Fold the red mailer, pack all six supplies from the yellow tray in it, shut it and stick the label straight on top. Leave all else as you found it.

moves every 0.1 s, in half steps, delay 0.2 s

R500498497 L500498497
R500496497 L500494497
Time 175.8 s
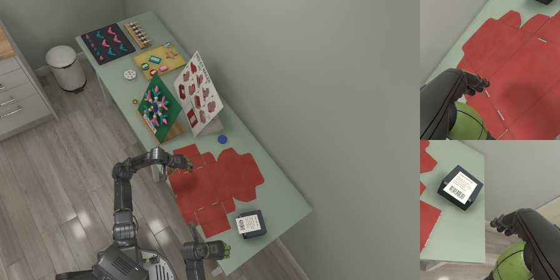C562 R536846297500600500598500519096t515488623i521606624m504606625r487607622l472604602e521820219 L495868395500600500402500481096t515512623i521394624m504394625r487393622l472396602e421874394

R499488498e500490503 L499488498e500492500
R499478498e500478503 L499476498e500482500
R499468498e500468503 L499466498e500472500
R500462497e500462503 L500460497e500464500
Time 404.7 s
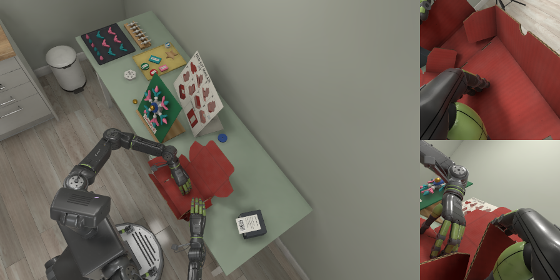C562 R515873348498561580498420561096t514487623i521606624m504606626r487607622l472605602e510848223 L494895387502600499443502582096t516509623i521395625m504393625r488393622l472397603e409844427

R496492525499468498500
R496494525500470500500 Lm503510502
R495496523500472500500
R497498520500476500500
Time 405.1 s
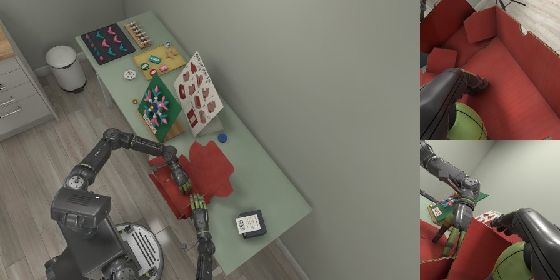C562 R514872353480561576484421559096t516487623i521606624m504606626r487607622l472605602e518839232 L494895387502600499443502582096t516509623i521395625m504393625r488393622l472397603e409844427

R497498517500482500500t499504501
hold
hold
Rt498505501
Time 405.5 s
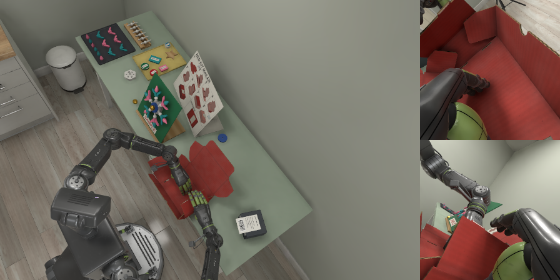C562 R513872356467562571474421556096t517487623i521606624m504606626r487607622l472605602e522836241 L494895387502600499443502582096t516509623i521395625m504393625r488393622l472397603e409844427

hold
Rt497505501
hold
Lt499499500
hold
Rt498506502
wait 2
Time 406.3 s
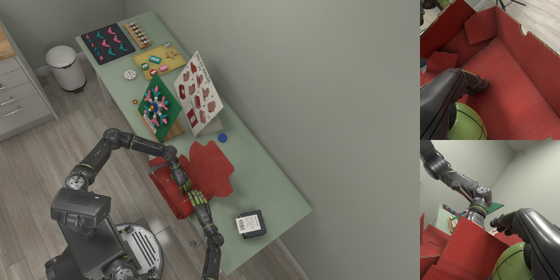C562 R513872356466562571474422556096t515488623i521606624m504606626r487607622l472605602e522836242 L494895387502600499443502582096t515509623i521395625m504393625r488393622l472397603e409844427

Rt498506501
hold
Rt498504501
hold
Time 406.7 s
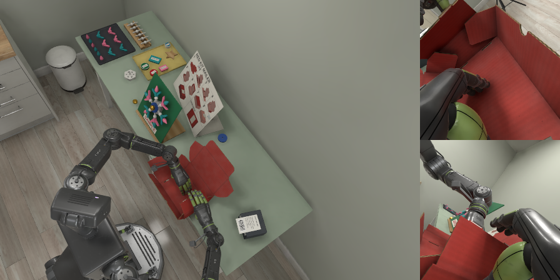C562 R513872356466562571474422556096t515490624i521606624m504606626r487607622l472605602e522836242 L494895387502600499443502582096t515509623i521395625m504394625r488393622l472397603e409844427

Rt499504501 Lt500499501
hold
Rt500503500
hold
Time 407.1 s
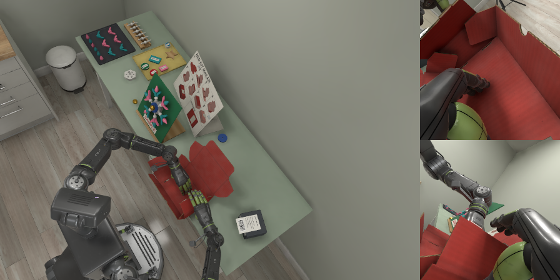C562 R513872356466562571474422556096t514490624i521606624m504606626r487607622l472605602e522836242 L494895387502600499443502582096t515508623i521395625m504394625r488393622l472397603e409844427

hold
Lt501500500
Rt500503500
Lm503510503
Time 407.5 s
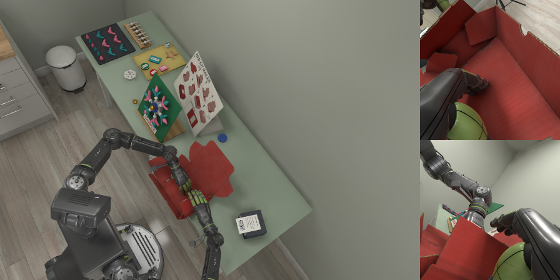C562 R513872356466562571474421556096t515489623i521606624m504606626r487607622l472605602e522836242 L494895387502600499443502582096t515508624i521395625m504394625r488393622l472397603e409844427

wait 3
Rt501502501
hold
hold
Lm503509502
Rt501504501
hold
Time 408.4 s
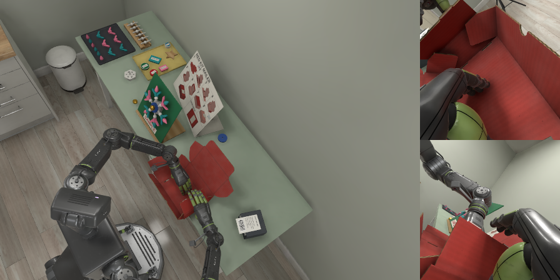C562 R513872356466562571474421556096t515489623i521606624m504606626r487607622l472605602e522836242 L494894387502600499443502582096t516508624i521395625m504394626r488393622l472397603e409844427

Lm504509501
hold
Lt500500499
Rt501502500 Lm503509502
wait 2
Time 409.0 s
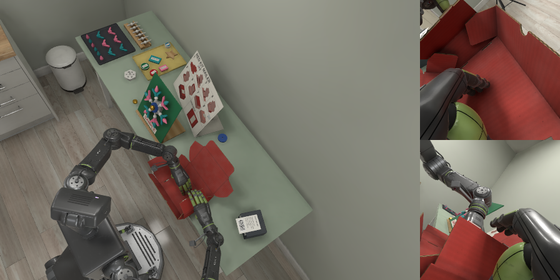C562 R513872356466562571474421556096t515490623i521606624m504606626r487607622l472605602e522836242 L494895387502600499443502582096t516508623i521395625m504394625r488393622l472397603e409844427

Rt501503501
hold
hold
Lt499499501
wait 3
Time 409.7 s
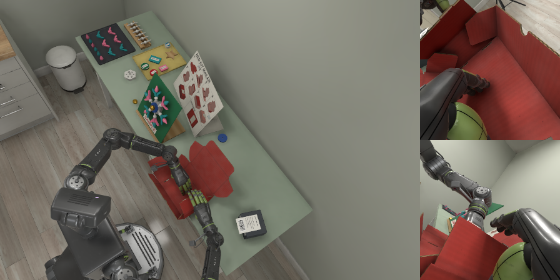C562 R513872356466562571474421556096t516490623i521606624m504606626r487607622l472605602e522837242 L494895387502600499443502582096t516508623i521395625m504394625r488393622l472397603e409844427

Lm502509503
hold
hold
hold
Rt500503501
hold
Lm503508502
Rt500503500 Lt501500500
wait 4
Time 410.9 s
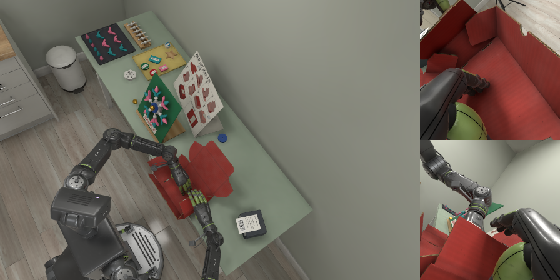C562 R513872356466562571474421556096t515490623i521606624m504606626r487607622l472605602e522836242 L494894387502600499443502582096t516508623i521395625m504394626r488393622l472397603e409844427

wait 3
Rt500502501 Lm502508502
Lm502508501
hold
Lt500500499
Lm502507502
Lt500499500
Lt500499501
hold
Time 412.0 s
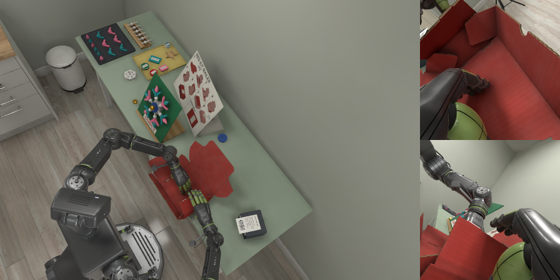C562 R513872356466562571474421556096t515490623i521606624m504606626r487607622l472605602e522836242 L494895386502600499443502582096t516508623i521395625m504394625r488393622l472397603e409844427

hold
hold
hold
hold
hold
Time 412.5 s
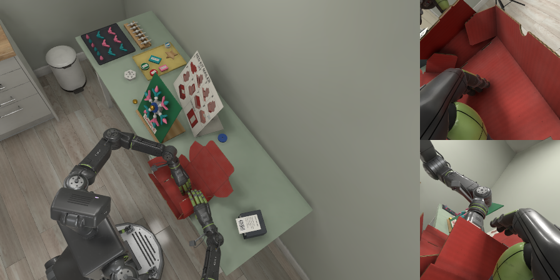C562 R513872356466562571474421556096t515490623i521606624m504606626r487607622l472605602e522836242 L493895387501600499443501582096t516507624i521395625m504394625r488393622l472397603e409844427

hold
Lm503508503
Lt500501500
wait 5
Lt500500499
Lm503507501
hold
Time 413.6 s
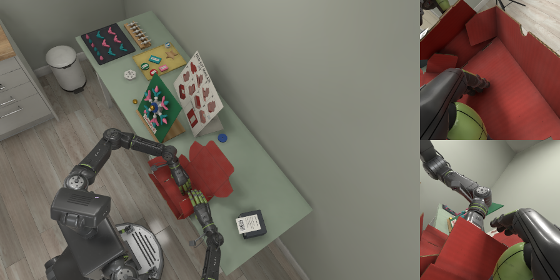C562 R513872356466562571474421556096t515490623i521606624m504606626r487607622l472605602e522836242 L493894387502600499443502582096t516508624i521395625m504394626r488393622l472397603e409844427

Lt500501500
Lt500500501
hold
hold
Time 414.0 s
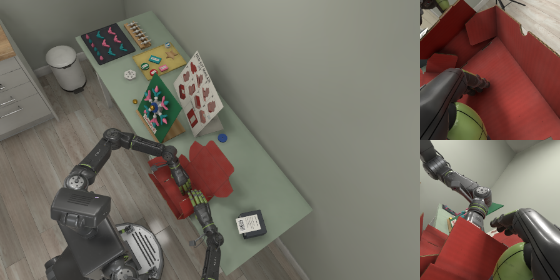C562 R513872356466562571474421556096t515490623i521606624m504606626r487607622l472605602e522836242 L494895387502600499443502582096t516508623i521395625m504394625r488393622l472397603e409844427

Lt500500499
Lt500500499m502507502
hold
Lm502507503
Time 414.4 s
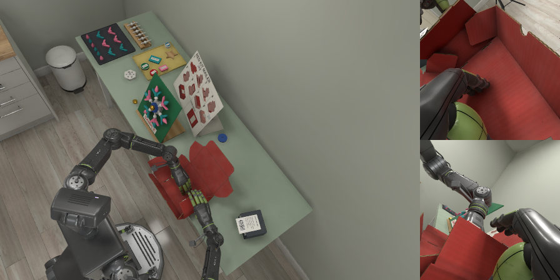C562 R513872356466562571474421556096t515490623i521606624m504606626r487607622l472605602e522836242 L494895387502600499443502582096t516508623i521395625m504394625r488393622l472397603e409844427

hold
hold
R499498498 Lt500503501
R503496493502498499500 Lt500504500
R506496488502496499500
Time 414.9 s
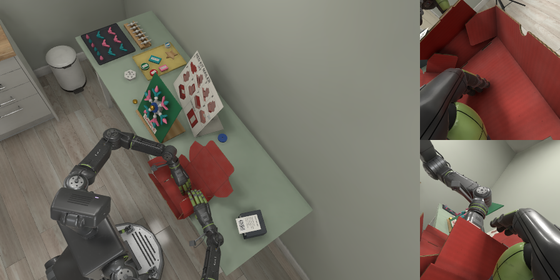C562 R513872356466562571474421556096t515490623i521606624m504606626r487607622l472605602e522836242 L493895387502600499443502582096t516508623i521395625m504393625r488393622l472397603e409844427

R511494485500496500500t501501500 Lt500502500
R513494484 Lt499502500
R513494484500498500500
R513496484
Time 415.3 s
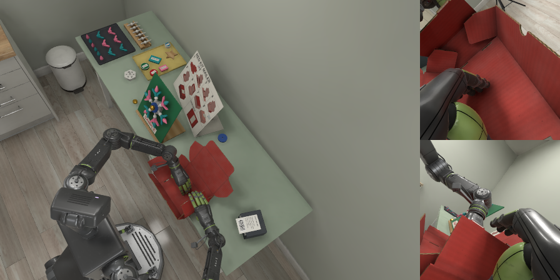C562 R515871354465561571472421555096t516491623i521606624m504606626r487607622l472605602e522836241 L493895387502600499443502582096t515511623i521395625m504393626r488393622l472397603e409844427

R513496484500498500500t500501500
R514500482 Lm503508502
R514502482t499500500
R511504485t499497500
